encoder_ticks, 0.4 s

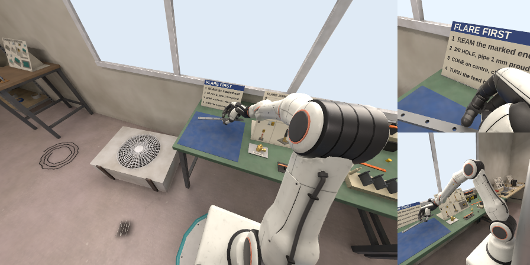R joints -7 24 104 63 40 -66, 678 255 74, -12 55 -83, 96 27 4, 2, tips 25 50 155, 25 83 157, 9 64 91, -14 60 81, -31 59 74. Torso joints 384. Base. Head 20 48. Camera 16 184 668, 63 23 -75, 34 -94 0
1972,2326,3231,2768,2499,1297,2,25,50,155,25,83,157,9,64,91,-14,60,81,-31,59,74,384,0,0,2048,2274,2595

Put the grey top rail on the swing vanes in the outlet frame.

2021,2132,3449,2818,2462,1283,0,25,59,151,26,75,153,9,64,89,-14,61,80,-31,60,73,384,0,0,2048,2272,2595
